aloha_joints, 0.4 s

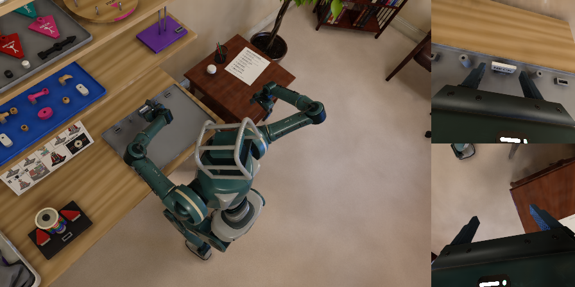R joints 43 137 -68 126 111 -62 90, 169 -518 74, 0 0 -100, 99 -17 0, 110. L joints 97 1 -111 80 -133 65 94, 607 -62 55, 76 -3 -65, -5 -100 0, 73. Torso joints 222. Base. Camera -148 539 1553, 21 -43 -88, -74 -66 15
[1.685, 0.018, -1.939, 1.390, -2.313, 1.133, 1.648, 0.67, 0.759, 2.393, -1.186, 2.198, 1.935, -1.075, 1.572, 1.00, 0.222, 0.000, 0.000, 0.000]

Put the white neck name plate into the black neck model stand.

[1.633, -0.017, -1.951, 1.260, -2.324, 1.065, 1.599, 0.67, 0.759, 2.393, -1.186, 2.198, 1.935, -1.075, 1.572, 1.00, 0.222, 0.000, 0.000, 0.000]
